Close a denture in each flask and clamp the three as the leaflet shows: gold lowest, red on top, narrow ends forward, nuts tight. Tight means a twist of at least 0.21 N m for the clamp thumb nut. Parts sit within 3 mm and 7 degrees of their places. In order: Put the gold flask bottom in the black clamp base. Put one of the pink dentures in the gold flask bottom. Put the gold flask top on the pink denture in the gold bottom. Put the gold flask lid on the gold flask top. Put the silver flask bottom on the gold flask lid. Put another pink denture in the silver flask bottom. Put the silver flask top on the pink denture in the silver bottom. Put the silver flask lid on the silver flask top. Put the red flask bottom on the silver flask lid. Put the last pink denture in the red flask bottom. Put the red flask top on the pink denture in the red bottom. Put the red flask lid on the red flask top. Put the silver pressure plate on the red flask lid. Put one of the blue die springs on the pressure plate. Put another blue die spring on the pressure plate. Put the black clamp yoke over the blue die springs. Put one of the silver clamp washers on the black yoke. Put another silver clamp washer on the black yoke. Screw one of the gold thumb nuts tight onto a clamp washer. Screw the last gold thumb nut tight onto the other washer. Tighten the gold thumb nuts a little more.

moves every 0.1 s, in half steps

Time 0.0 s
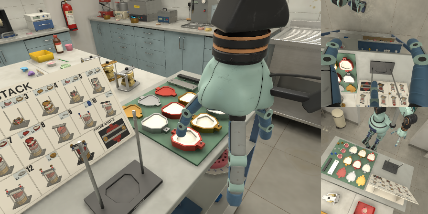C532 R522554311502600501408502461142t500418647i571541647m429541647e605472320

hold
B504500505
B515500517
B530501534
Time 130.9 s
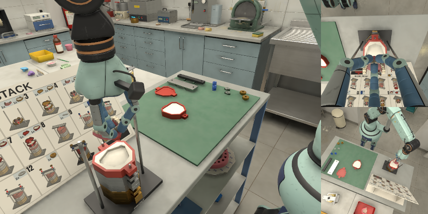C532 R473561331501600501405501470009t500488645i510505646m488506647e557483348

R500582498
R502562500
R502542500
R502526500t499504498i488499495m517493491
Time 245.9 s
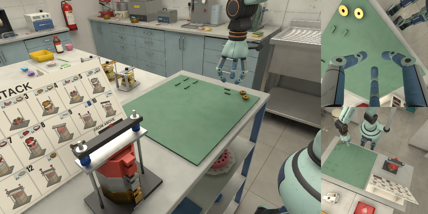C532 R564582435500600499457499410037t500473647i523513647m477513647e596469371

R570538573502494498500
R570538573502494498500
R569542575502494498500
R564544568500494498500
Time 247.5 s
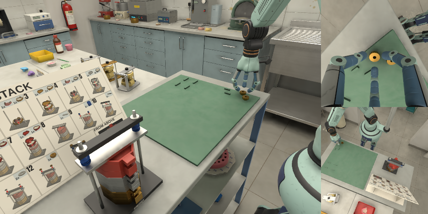C532 R587605458500600500464500407038t500473647i523513647m477514646e595481398

R500524500
R500518498
R500514500
hold
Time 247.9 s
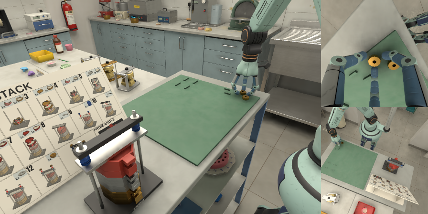C532 R587610458500600500464500407038t500473647i523513647m477514646e594482401

hold
hold
Rt500505500i495497500m504497500
R498500500
Rt500505500
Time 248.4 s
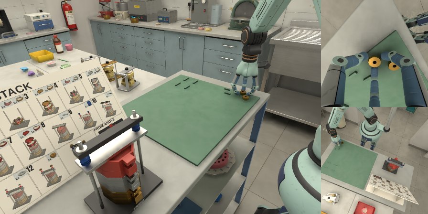C532 R587610458500600500464500407031t500476647i520512647m479512647e594482401

Rt500505500i495497500m504498500
Rt500505500i495497500m504498500
Rt500501500i499500500m504498500
Rt500503498i495497497m504498498
Rt500508496i489493494m510494495
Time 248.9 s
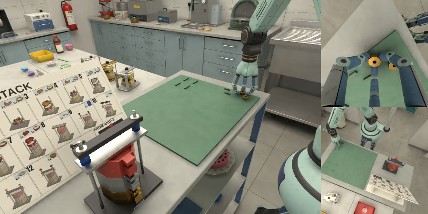C532 R587610458500600500464500407026t500479647i518511648m482510647e594482401

Rt500511496i486492493m512493494
Rt500510496i487493494
hold
hold
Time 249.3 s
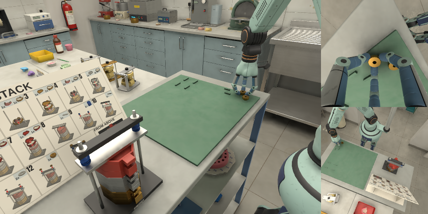C532 R587610458500600500464500407024t500481646i517510647m482510646e594482401

R500492500
R500482498
R497466494500498500500
R487454488500496500500
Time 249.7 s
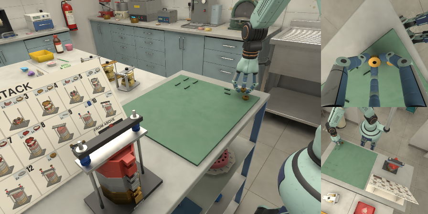C532 R587606458500600500464500407024t500481646i517510647m482510646e595480398

R471448470500490500500
R456448452500482500500
R441452436498476500500
R432458429498474500500i488492494m513494494
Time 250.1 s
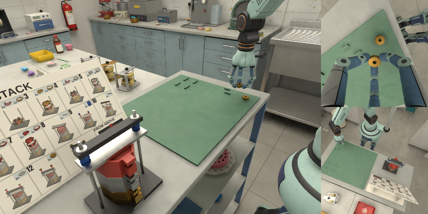C532 R576594446501600500478500402024t500481646i517510647m482510646e594474386

R430464429498474502500t500511495i486491492m514493492
R430468429498474502500t500512494i484490491m516492491
R430468429498472500500t500513494i483490491m516491491
R430466429500472500500
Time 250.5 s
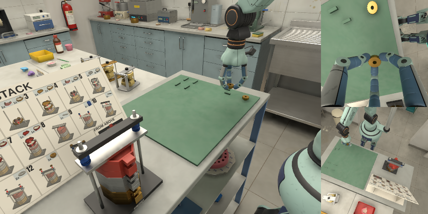C532 R560587430501600501499501400023t500481646i517510647m483510646e594470373

R430464429500472502500
R430466427498474502500
R431466425498472502500
R431466425498472502500
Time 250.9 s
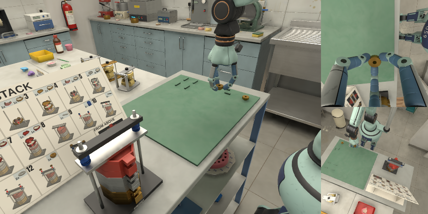C532 R545579414500600501520501402023t500481646i517510647m483510646e597468364

R432468427498474502500
R432470427498474502500
R430468429498472500500
R430466429498472500500
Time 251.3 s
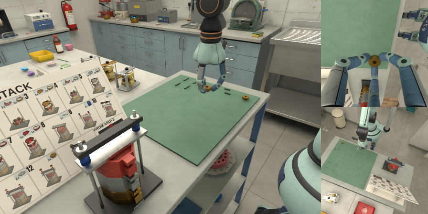C532 R533573400501600501537501407023t500481646i517510647m483510646e598467362

R430466427498472502500
R429468425498472502500
R429466427498474502500
R427462426498474500500
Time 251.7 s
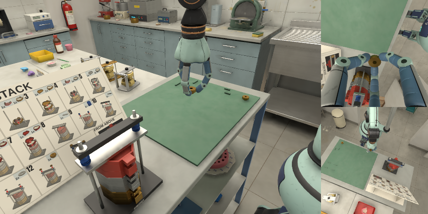C532 R516564383500600501557501418023t500481646i517510647m483510646e594468361

R429462427498472500500
R430462427498472502500
R430462427498472502500
R429464427498472500500
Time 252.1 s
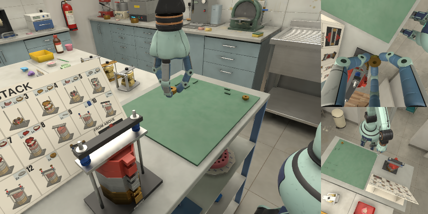C532 R500556366500600501573501432023t500481646i517510647m483510646e586470360

R429466427498474500500
R430466429498474502500
R428468429498472502500
R429474427498472500500
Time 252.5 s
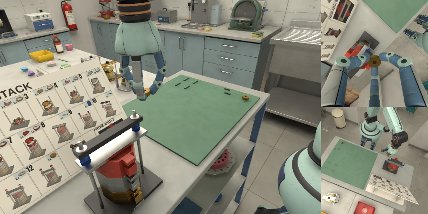C532 R485549351500600500585500448023t500481646i517510647m483510646e573474357

R429484427498472500500
R427492424500472502500
R425498422500472502500
R429502425500472502500
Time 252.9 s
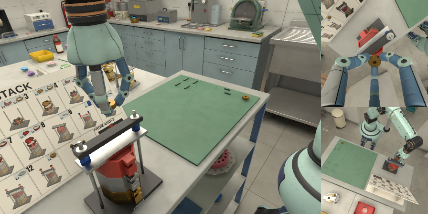C532 R469547334500600501595500468023t500481646i517510646m483510646e556484350

R436510434498474502500
R448516445498480500500
R464522463500486500500
R477526477500492502500
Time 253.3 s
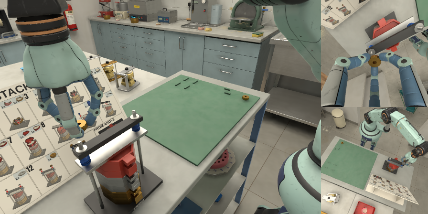C532 R459551323501600501598499481023t500481646i517510646m483510646e544495342

R489520489500496502500
R495512495
R498506500t500508496i487494494m511494495
hold
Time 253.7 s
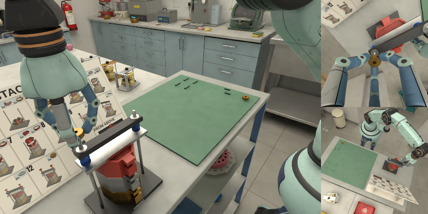C532 R458553322500600501598500482024t500481646i517510647m483510646e542497341

hold
hold
R500502502
R500506502
R500510502
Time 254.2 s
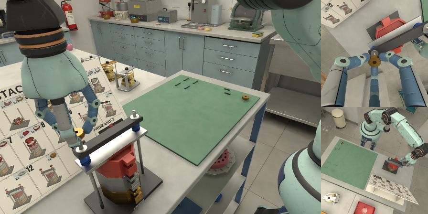C532 R458554322500600500598500482024t500481646i517510647m483510646e542497341

R498512500
R498512500
R500512500
R500510502
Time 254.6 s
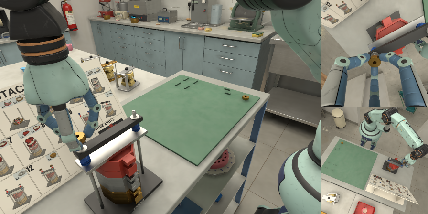C532 R458556322500600500598500482024t500481646i517510647m482510646e542497342

R498512502t500508497i488493494
R498512500
R500512500
Rt500509497i487492494m513493494
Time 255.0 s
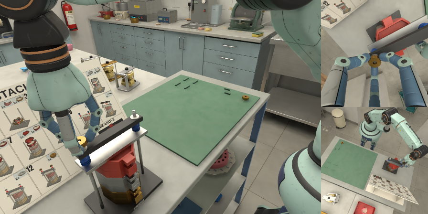C532 R458559322500600500598500482024t500481646i517510646m482510646e542497342

Rt500510496i486491493m515492493
Rt500511495i484491492m516491492
Rt500512495i483490491m517491491
R498504502500502500500t500511495i484490491
R498504502500514500500i485491492m516492492
R498504502500530500500
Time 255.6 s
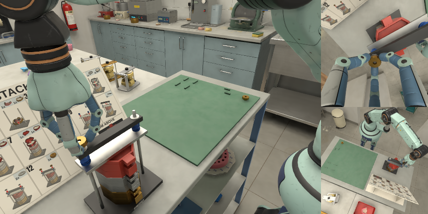C532 R458559322500600500598500480023t500482646i517510646m483511646e542497342

R498504502500560500500
R498504502500588500500t500509496m514491493
R498504502500602500500
R498504502500606500500i485492493
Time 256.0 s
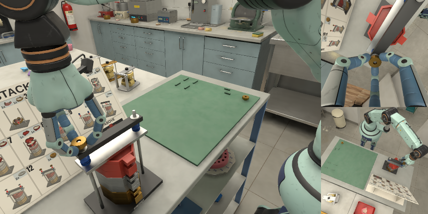C532 R458559323500600500569500428023t500482646i517510646m483511646e542497342

R498504502500606500500
R498504502500604500500
R498504502500606500500
R498504502500606500500
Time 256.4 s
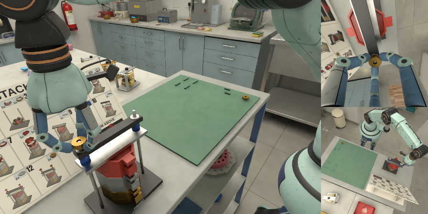C532 R458559323500600500498500400023t500482646i518510647m483511646e542497342

R498504502500604500500
R498504502500606500500
R498504502500606500500
R498504502500604500500i484494492m512491493
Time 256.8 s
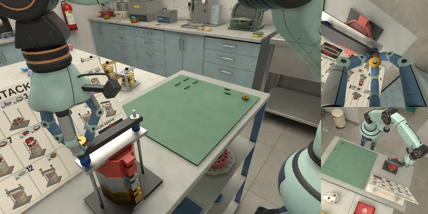C532 R458559323500600500428500431023t500481646i518509647m484511646e542496342

R498504502500604500500
R498504502500606500500
R498504502500604500500
R498504502500604500500
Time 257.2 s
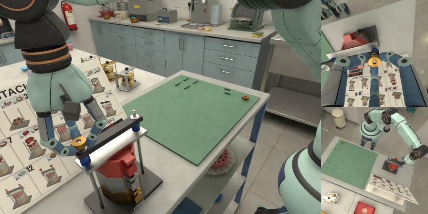C532 R458559322500600500400500502023t500480646i518509646m483510646e542497342

R498504502500604500500
R498504502500604500500
R498502502500604500500
R498502504500606500500
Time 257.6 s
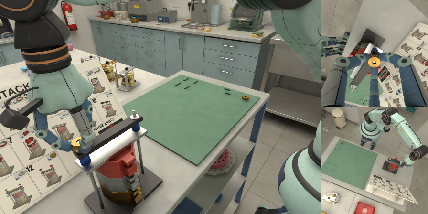C532 R458559322500600500424500565023t500480646i517509646m483509646e542497342

R498504504500604502500
R498502502500604502500
R498502502500604500500i486495494m513494494
R498502502500604500500
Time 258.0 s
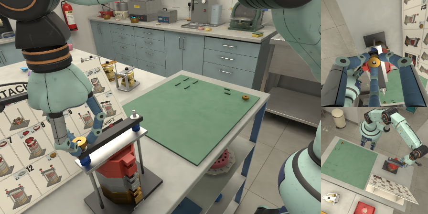C532 R458559322500600500501500600023t500480646i516509646m482509646e543496342

R498502502500604500500
R498502502500604500500
R498504504500604500500
R498502504500600500500i487493494m515493493
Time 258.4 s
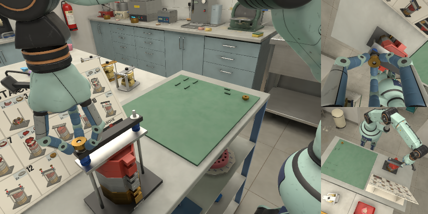C532 R458559322500600500564500577023t500481646i516510646m482509646e543496342

R498502502500568500500
hold
R498502502502506500500
hold
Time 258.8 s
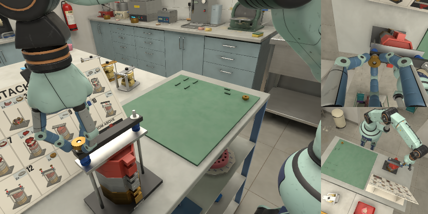C532 R458559322499600500589500546023t500481646i516510646m482510646e543496342

hold
R500500500
hold
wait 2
R498502502500498500500t500509496i488493494m514493493
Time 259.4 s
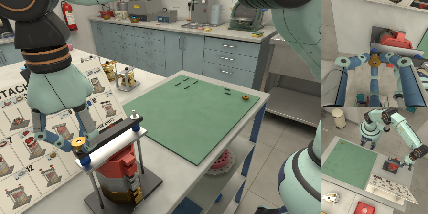C532 R458559322499600500589500546024t500481646i517510646m482510646e543496342

R498504504500494500500t500504499i494497498m506497498
R498504504500490500500t500499500i501500500m499500500
R498504502500480500500t500497500i503501500m498501500
R498504502500446500500t500496500i504502500m498502500
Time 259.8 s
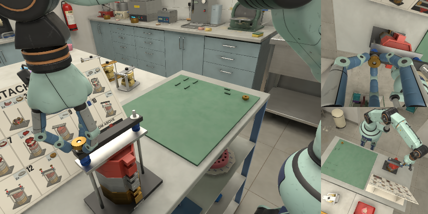C532 R457559322499600500584500554027t500479646i517511647m479510647e542497342

R500502502500412498500
R500500500500394500500i502501500
R500500500500392500500
R500498500500394500500i501500500
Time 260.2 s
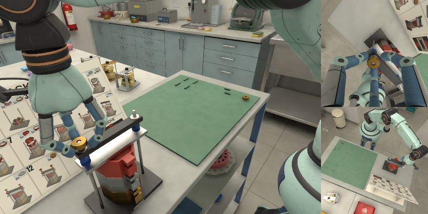C532 R457560323500600500536500593032t500476646i520512646m479512647e542497342

R500500500500392500500t500499500i501500500
R500500500500392500500
R500500500500394500500
R500500500500392500500
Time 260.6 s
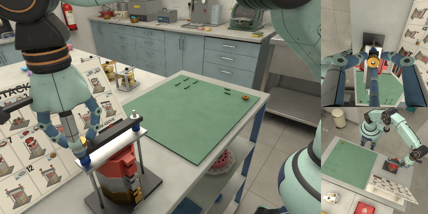C532 R457559323500600500447500585033t500475647i521512646m479512647e542497342

R500502500500394500500
R500502500500392500500
R500500500502392500500
R500500500502394500500
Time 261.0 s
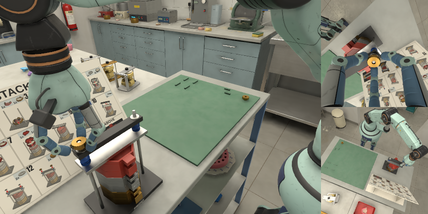C532 R457560323499600500402499521033t500475647i521512646m479512647e542496342

R500500500500392498500
R500500500500390498500m500501500
R500500500500392500500
R500500500500394500500
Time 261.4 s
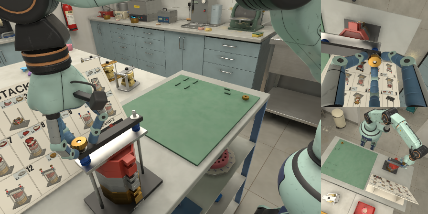C532 R457560323500600500418500443033t500475647i521512646m479512647e542497342

R500500500500392500500
R500500500500392500500
R500500500500392500500
R500500500502394500500
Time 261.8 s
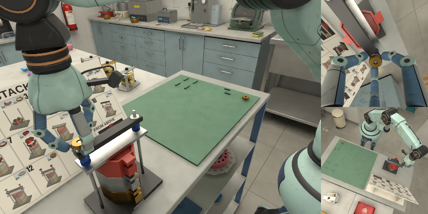C532 R457560323500600500486500401034t500475647i521513647m479513647e542497342

R500500500502392500500
R500500500500394500500
R500500500500392500500
R500500500500392500500
